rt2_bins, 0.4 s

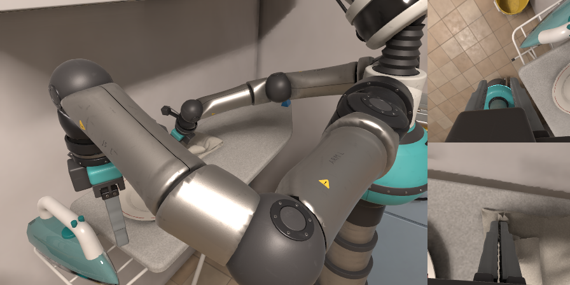R 615 17 906, 54 -13 -83, -1 -99 14, 2. L 292 472 1098, 1 0 -100, 90 -45 0, 36. Camera -26 641 1435, 52 -70 -50, -81 -58 -3

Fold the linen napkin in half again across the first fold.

0 128 128 128 128 128 126 178 128 128 128 128 128 128 141
